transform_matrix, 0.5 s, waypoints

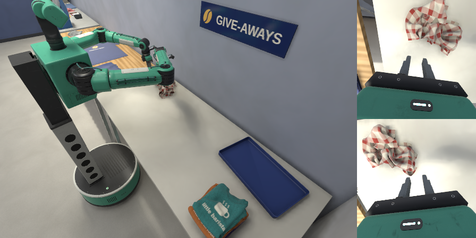R 658 -118 206, 11 -1 -99, -2 -100 1, 32. L 662 96 203, 11 -1 -99, -20 -98 -1, 32. Base. Camera -102 -1144 950, 48 55 -69, 75 -66 0
right matrix: 0.994 -0.022 0.111 0.658 -0.021 -1.000 -0.010 -0.118 0.112 0.007 -0.994 0.206; gripper: 0.032
left matrix: 0.974 -0.199 0.109 0.662 -0.199 -0.980 -0.009 0.096 0.109 -0.013 -0.994 0.203; gripper: 0.032
base: 0.000 0.000 0.000

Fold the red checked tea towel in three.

right matrix: 0.993 0.069 0.100 0.674 0.070 -0.998 -0.007 -0.109 0.099 0.013 -0.995 0.192
left matrix: 0.983 -0.154 0.104 0.696 -0.154 -0.988 -0.009 0.118 0.104 -0.008 -0.995 0.190
base: 0.000 0.000 0.001
